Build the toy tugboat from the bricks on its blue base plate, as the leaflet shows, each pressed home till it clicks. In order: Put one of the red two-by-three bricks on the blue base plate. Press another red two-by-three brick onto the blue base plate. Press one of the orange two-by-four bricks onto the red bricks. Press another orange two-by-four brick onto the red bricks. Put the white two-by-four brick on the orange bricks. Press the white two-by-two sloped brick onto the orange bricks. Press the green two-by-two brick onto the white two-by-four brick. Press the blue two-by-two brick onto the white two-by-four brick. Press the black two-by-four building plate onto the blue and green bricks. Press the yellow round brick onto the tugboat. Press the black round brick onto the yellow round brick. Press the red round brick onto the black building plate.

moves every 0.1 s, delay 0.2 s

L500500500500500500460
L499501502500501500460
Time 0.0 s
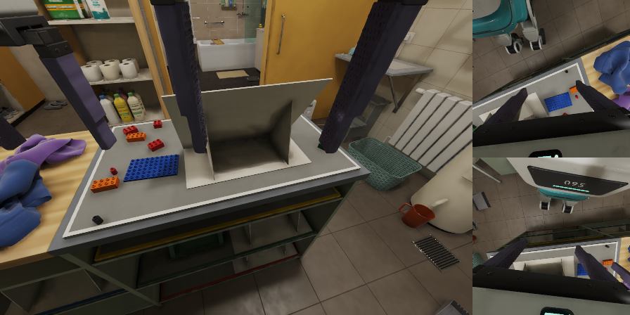C543 R513527289500600501400500498128e578494291 L439538302500600501400500500128e392481245 E500542

L499503504500502500460
L497507510500503500460
L495510517500505500460
L493514524500508500467
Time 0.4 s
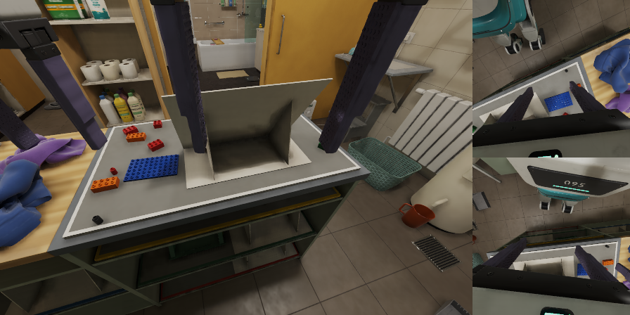C543 R513527289500600501400500498128e578494291 L438539304500600501400500502088e391481246 E500542

L492518531500511500500
L492520535500512500500
L492521535501512500500
L491521535501512500500
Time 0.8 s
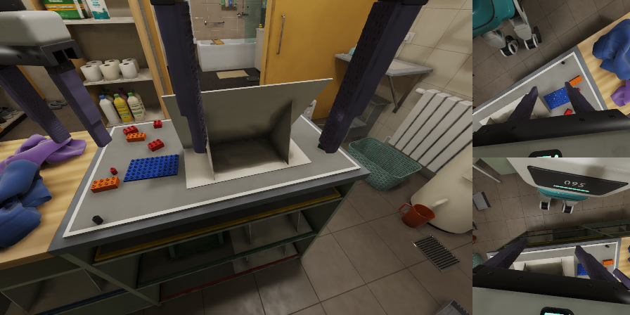C543 R513527289500600501400500498128e578494291 L435545315500600500401500515061e392483253 E500542

L490520535501512500500e502517526
L491520535501511500500
L491521535501511500500e506517525
L491520535501512500500
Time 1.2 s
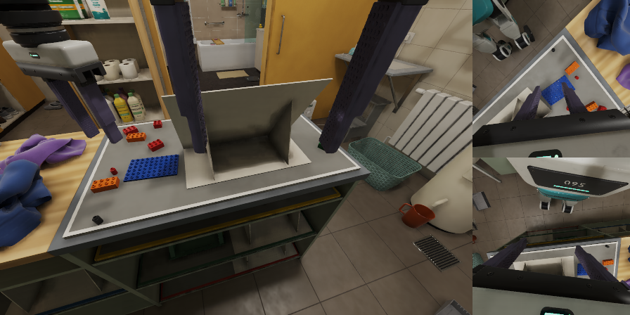C543 R513527289500600501400500498128e578494291 L431555330501600500406501533055e394488264 E500542

L491520535501512501500
L492517531501511500500
L494514526501509500500
L495510519501506500500
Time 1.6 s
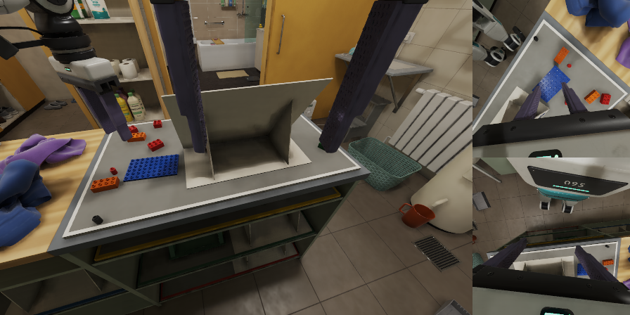C543 R513527289500600501400500498128e578494291 L426564347501600500414501551055e400496277 E500542

L497506512501503500500
L499503506501502500500
hold
hold
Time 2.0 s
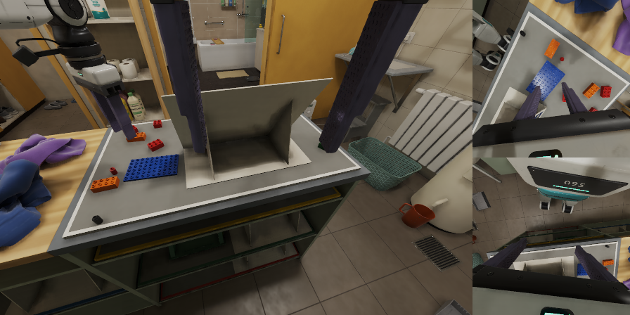C543 R513527289500600501400500498128e578494291 L425567353501600500417501556055e403499282 E500542

hold
hold
L498500498 B501500498
R501500500 L497500496500499500500 B503500496
R502500500500501500500 L496500493 B505500493
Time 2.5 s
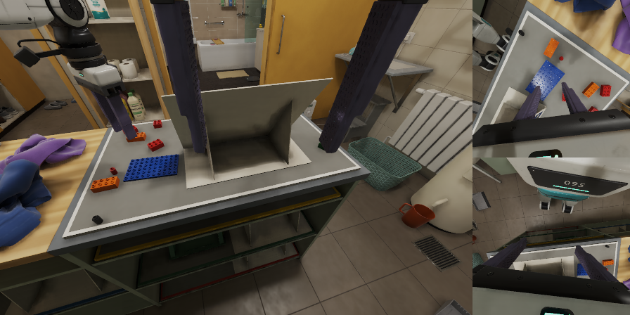C543 R513527289500600501400500498128e578494291 L425567353501600501418500557055e402499281 E500542

R503500500 L495500491500499501500 B506500490
R504500500500501500500 L494500488500498500500 B508500487
R504500499500501500500 L492500485500498500500 B510500485
R503500500500501500500 L489500482500498500500 B511500483
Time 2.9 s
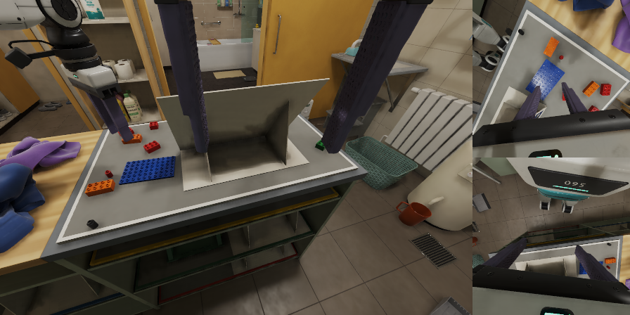C543 R514527289500600501400500499128e580494291 L423567349500600501417500555055e399498279 E500542

R502500500500501500500 L487500480500497500500 B512500481
R502500499500501500500 L485500477499497500500 B513500480
R502500500500501500500 L484500475499497500500 B514499479
R502500501 L483500474500496500500 B514499478
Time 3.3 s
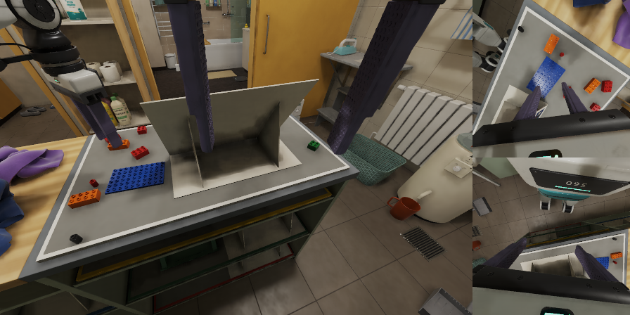C543 R515527288500600501400500501128e580495291 L419567342500600502415499552055e393498272 E500542

R502500500 L483500472500495500500 B515500477
L482500471499496500500 B515500477
R499500500500501500500 L481501471499496500500 B515500477
L482500472499496500500 B514500478
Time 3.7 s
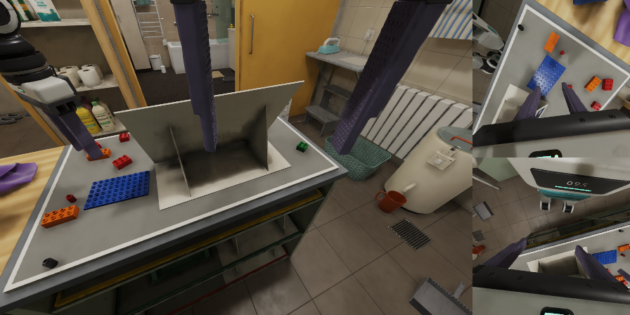C543 R516527288500600501400500502128e581495291 L411567329500600502411499547055e382500260 E500542

R500500500500500500500 L484499472499496500500 B513500479
L484500473499496500500e484519477 B512499481
R499500500500499500500 L485501474499496500500 B511499483
R498500500 L487500476499496500500 B510500484
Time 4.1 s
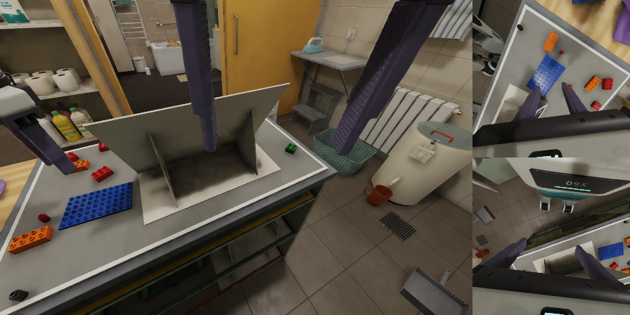C543 R515527288500600501400500503128e581495291 L404567318500600502409500542055e376505249 E500542

R497500500 L488500479500496500500 B509500486
R497500500500499500500 L489500482500497500500 B507500489
R497500500 L491500485499497500500 B505500492
R497500500500499500500 L493500487 B504500495
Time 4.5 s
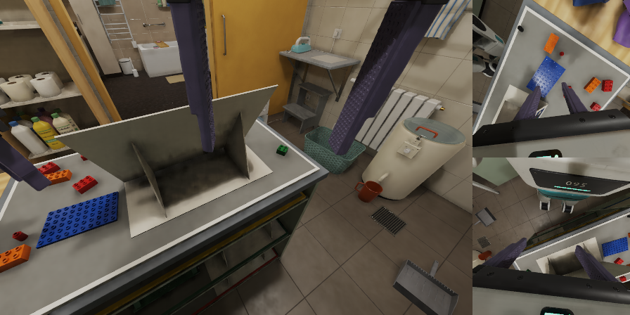C543 R515527288500600501400500501128e580495291 L397567307501600502407500536055e369516238 E500542

R497500500500498500500 L495500491499498501500 B502500497
R497500501 L496500495
R498499500 L497500496500499500500
R498500500 L498500496
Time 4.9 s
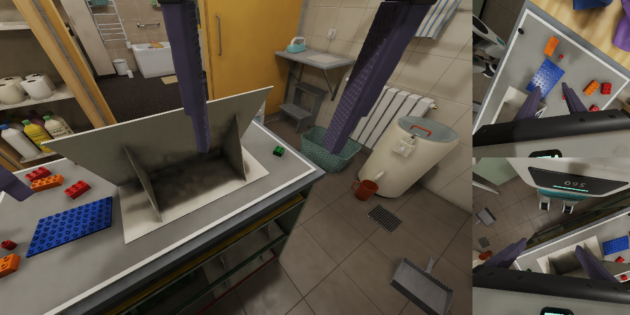C543 R513527288500600500400500499128e579495291 L395567302500600501406500533055e368519235 E500542

R499500500
hold
L500500501
hold
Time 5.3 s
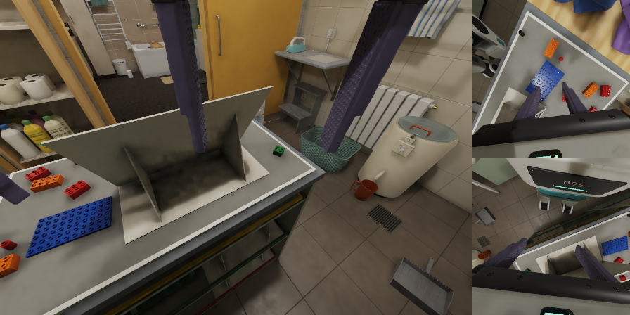C543 R513527289500600500400500499128e578495291 L394567301500600501405500532055e368521234 E500542

hold
hold
E511501
E536504
E570508
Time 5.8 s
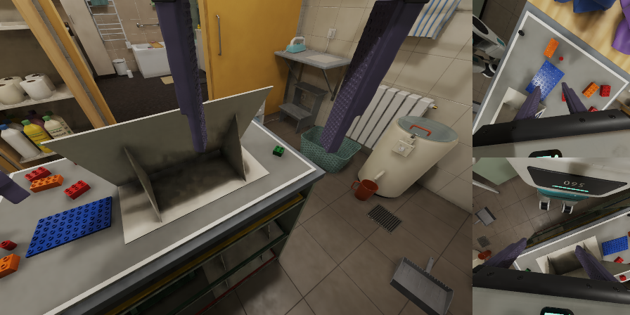C543 R513527289500600500400500499128e578495291 L394567301500600501405500532055e368521235 E500542

E602512
E625515
E634516
E629515
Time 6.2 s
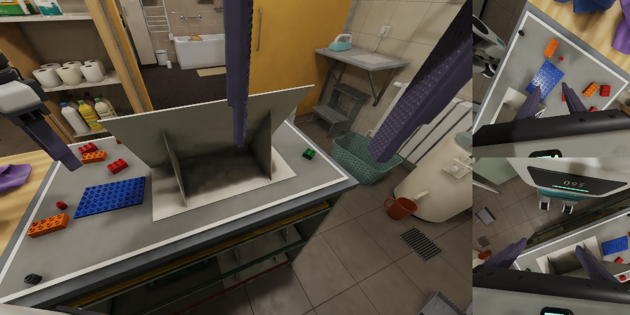C545 R530526284500600501405500530128e593494266 L421567332501600501420500559055e375520277 E518544

E610513
E578509
hold
hold
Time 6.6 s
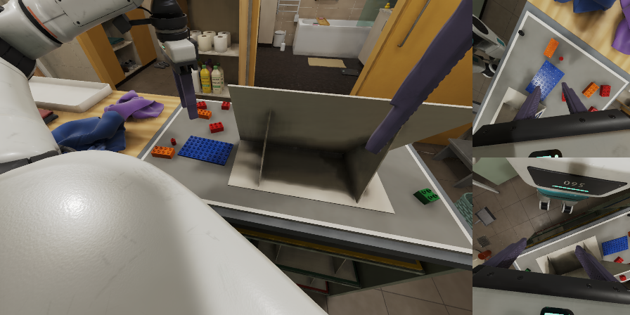C548 R553525264500600501433500575128e598493216 L484566361501600500462500592055e416519337 E549548

hold
hold
hold
hold
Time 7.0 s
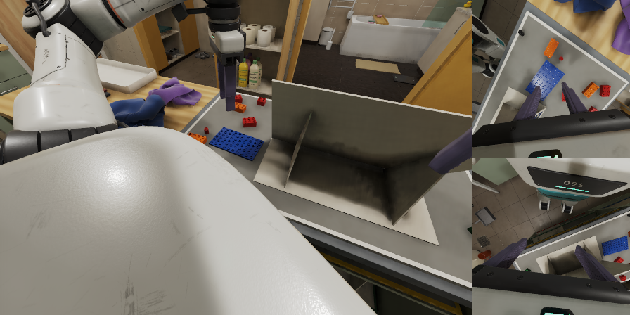C549 R556525259500600500441500581128e596493207 L497565363501600500471500596055e427519346 E554549

hold
L498500500 B500500499
R500500499 L496500500500499500500 B500500495
R501500497500501500500 L495500500 B500500490
R503500496500502500500 L495500500500499500500 B500500486
R503500496500502500500 L495500500500499500500 B500500485
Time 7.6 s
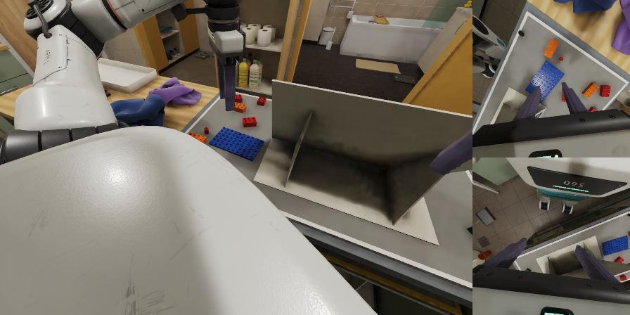C549 R556525259500600500441500581128e596493207 L496565363501600500471500596055e427520346 E554549

L494500500500499500500 B500500487
R499500500 L492500501500498500500 B500500492
R498500503500499500500 L491500501500498500500
R498500505500498500500 L491500500500498500500
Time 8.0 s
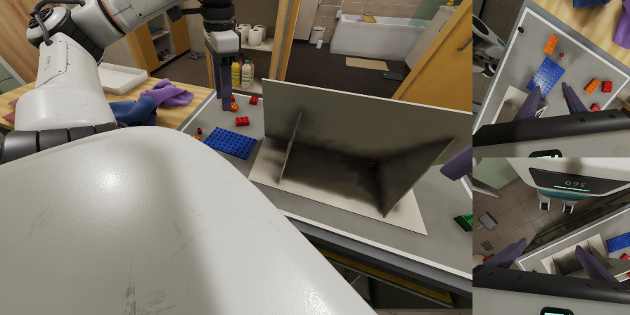C549 R556525257500600501443500582128e596493206 L494565363501600500469500595055e425523345 E554549

R498500504500498500500 L492500500
R499500502 L496500500
hold
hold
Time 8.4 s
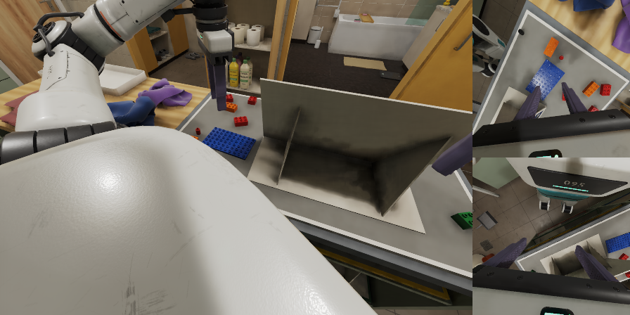C549 R556525259500600500441500581128e596493207 L490565363501600500467500594055e424528345 E554549

L502502502
L504504505500501500500
L508507510500502500500
L512510514500504500500
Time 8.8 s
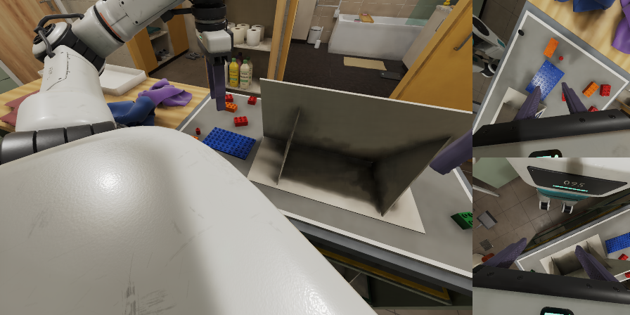C549 R556525259500600501441500581128e596493207 L490566363501600501467500594055e424528345 E554549

L516515519500505500500
L520518523500505499500
L522519525501505499500
L522520525501506500500
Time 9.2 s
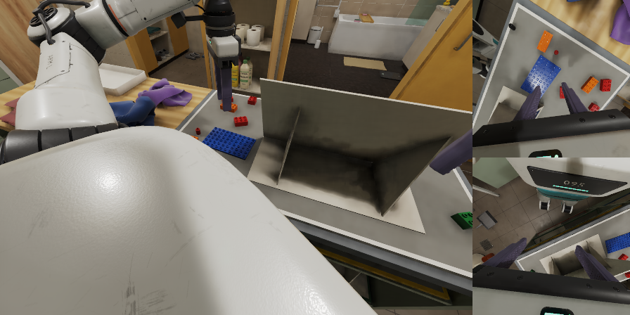C549 R556525259500600501441500581128e596493207 L496571371501600500472500596055e429519346 E554549

L521522524501506499500
L518525520501505499500
L511525513
L505522506500501499500
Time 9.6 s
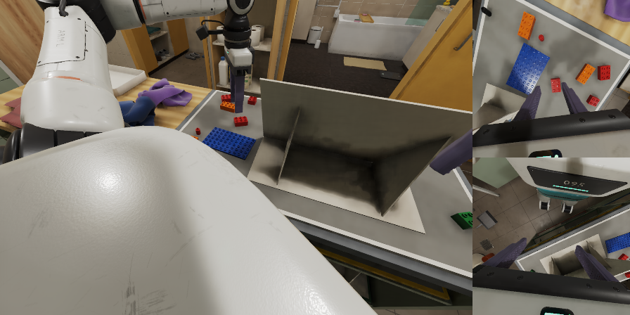C549 R556525259500600501441500581128e596493207 L505581381501600500481500598055e439511349 E554549

L502515502
L501509501
L500505500
L500502500
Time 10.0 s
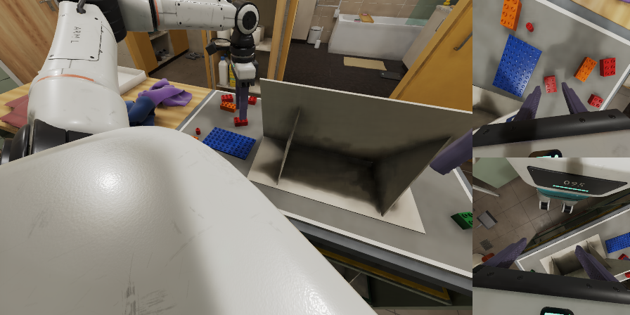C549 R556525259500600501441500581128e596493207 L507589384501600500482500598055e441512350 E554549

hold
hold
L500501499
L500504499
L500508499
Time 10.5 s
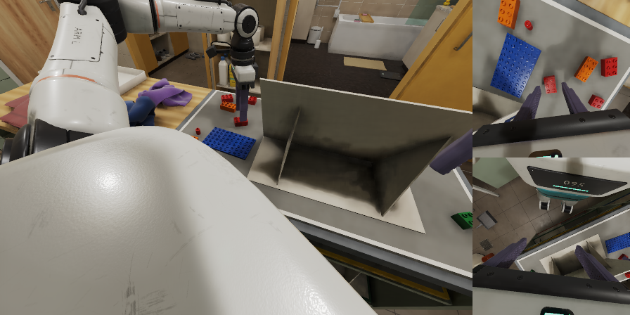C549 R556525259500600501441500581128e596493207 L507590384501600500482500598055e441512350 E554549

L499512498
L499513499
L500512500
L500509500
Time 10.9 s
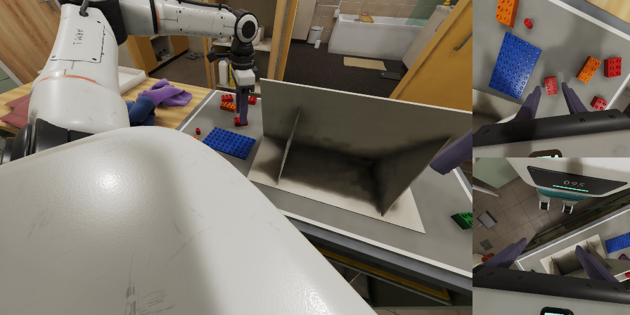C549 R556525259500600501441500581128e596493207 L507594383501600500482500598055e441513350 E554549

L500506500
hold
hold
hold
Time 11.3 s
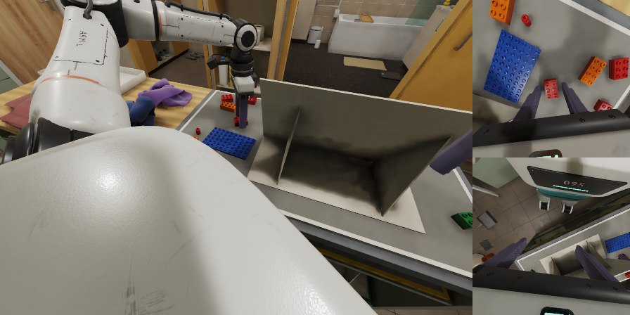C549 R556525259500600501441500581128e596493207 L507597383501600500482500598055e441514351 E554549

L500500500500501500460
L500500500500501500460
L500500500500500500460
hold
hold
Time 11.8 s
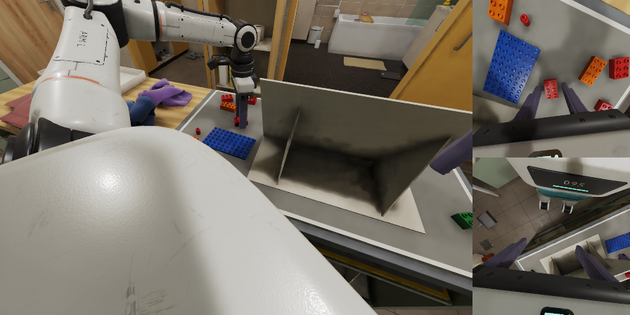C549 R556525259500600501441500581128e596493207 L507597383501600500483500599055e441514351 E554549

L500500499500500500464
hold
L500500500
hold
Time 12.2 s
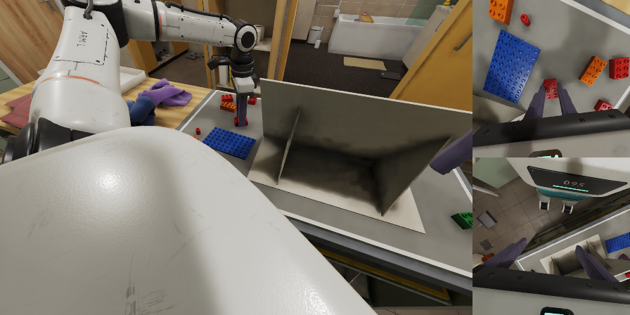C549 R556525259500600501441500581128e596493207 L507597383501600500483500599031e441514351 E554549

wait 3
L500497500
L500494500
L500488500
L499484498500501500500
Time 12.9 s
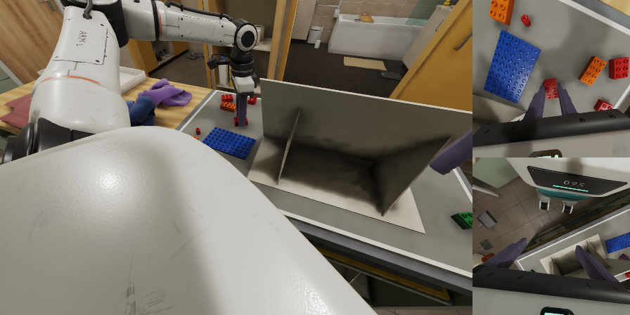C549 R556525259500600501441500581128e596493207 L507596383501600500483500599031e441514350 E554549

L498483492500505501500e493501498
L497484485500509501500
L496491479500513500500
L496497476500515500500
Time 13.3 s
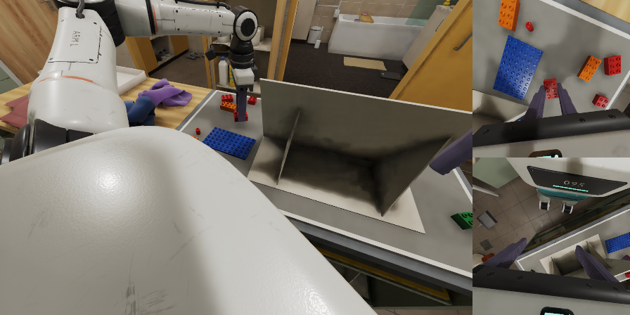C549 R556525259500600501441500581128e596493207 L507590381501600501488500599031e439514350 E554549

L496500474500516500500
L495501474500516501500
L495501474499516501500
L495500474499516500500
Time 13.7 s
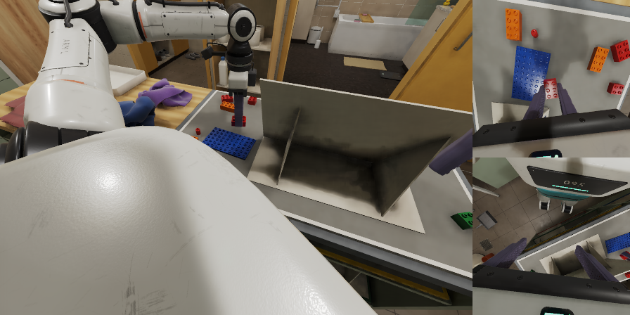C549 R556525259500600501441500581128e596493207 L505588369501600501514499599031e432518348 E554549

L496501473499516500500
L496503475499515500500
L497507481500511500500
L498511489500507500500
